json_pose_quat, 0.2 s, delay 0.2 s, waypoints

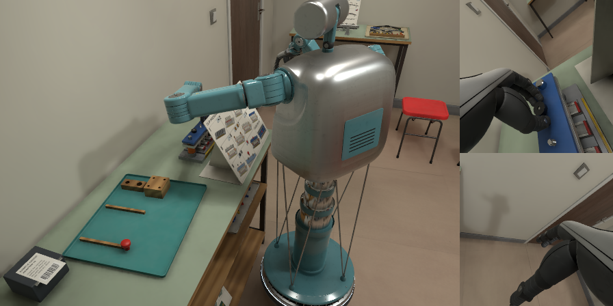R 515 -181 242, 0 0 -100, 100 0 0, 96, tips 15 -12 123, 21 106 124, 4 106 125. L 507 279 121, 1 0 -100, -82 57 -1, 28, tips 15 -25 125, 24 -68 125, 7 -68 125. Base. Camera -795 865 898, 72 -40 -57, -50 -86 -3
{"right": {"position": [0.515, -0.181, 0.242], "rotation": [0.000, 0.707, 0.707, 0.002], "gripper": 0.096, "thumb": [0.015, -0.012, 0.123], "index": [0.021, 0.106, 0.124], "middle": [0.004, 0.106, 0.125]}, "left": {"position": [0.507, 0.279, 0.121], "rotation": [0.002, -0.462, 0.887, -0.002], "gripper": 0.028, "thumb": [0.015, -0.025, 0.125], "index": [0.024, -0.068, 0.125], "middle": [0.007, -0.068, 0.125]}, "base": [0.000, 0.000, 0.000]}

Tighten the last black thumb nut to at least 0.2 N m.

{"right": {"rotation": [0.000, 0.707, 0.707, 0.000]}, "left": {"position": [0.507, 0.278, 0.121], "rotation": [0.002, -0.445, 0.895, -0.002], "gripper": 0.019, "thumb": [0.015, -0.031, 0.125], "index": [0.024, -0.065, 0.126], "middle": [0.007, -0.064, 0.126]}}
